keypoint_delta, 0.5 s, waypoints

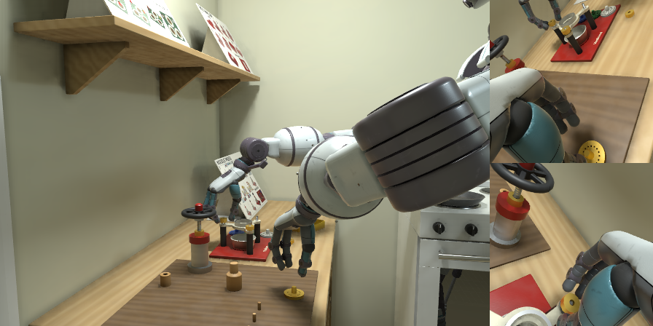R -73 341 1333, 0 100 2, -95 1 -30, 32, tips 22 32 153, 33 84 154, 9 85 154. L 118 370 963, -1 100 -1, 59 0 -81, 40, tips 21 -28 153, 34 -88 154, 9 -88 154. Base. Camera 457, 0 12 99, 100 1 0

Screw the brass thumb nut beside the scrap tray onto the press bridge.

R499499502478501526522501469t500500500i500500500m500500500 L500500500t500500500i500501500m500500500 B500500500
